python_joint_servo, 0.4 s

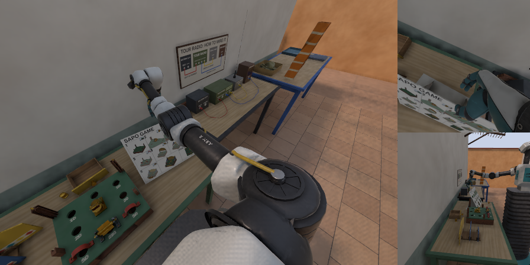R joints 71 10 32 10 -90 6, 645 -314 307, -37 21 -90, 90 -16 -41, 42, tips 15 18 124, 23 75 125, 6 75 125, -10 40 66, -21 40 59. Torso joints 440. Base. Head -46 46. Camera 50 -62 784, 48 -50 -72, -72 -70 0
arm.servo_j([1.238, 0.180, 0.559, 0.169, -1.566, 0.109])
arm.gripper.move(0.042)
arm.move_thumb(0.015, 0.018, 0.124)
arm.move_index(0.023, 0.075, 0.125)
arm.move_middle(0.006, 0.075, 0.125)
arm.move_ring(-0.010, 0.040, 0.066)
arm.move_little(-0.021, 0.040, 0.059)
torso.move(0.440)
base.move(0.000, 0.000, 0.000)
head.move(-0.800, 0.801)

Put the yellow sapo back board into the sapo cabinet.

arm.servo_j([1.239, 0.178, 0.557, 0.166, -1.565, 0.110])
arm.gripper.move(0.043)
arm.move_index(0.024, 0.075, 0.126)
arm.move_little(-0.022, 0.040, 0.059)
base.move(0.001, 0.005, 0.004)
